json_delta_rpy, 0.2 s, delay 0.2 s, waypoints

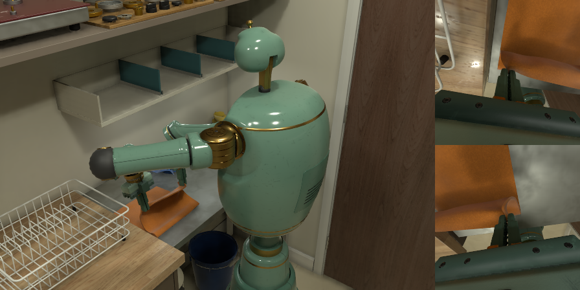R 368 47 965, -20 7 -98, 0 -100 -7, 4. L 366 255 966, -20 -7 -98, 0 -100 7, 2. Base. Camera -634 1103 1919, 54 -69 -48, -79 -61 -1

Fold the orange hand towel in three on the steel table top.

{"right": {"position": {"x": -20.6, "y": -2.4, "z": 22.1}, "rotation": {"roll": -0.1, "pitch": 0.3, "yaw": 0.1}, "grip": 0.05}, "left": {"position": {"x": -21.5, "y": 2.6, "z": 22.9}, "rotation": {"roll": 0.1, "pitch": 0.2, "yaw": 0.0}, "grip": 0.00}, "base": {"forward": -0.3, "left": -0.4, "turn_left": 0.0}}
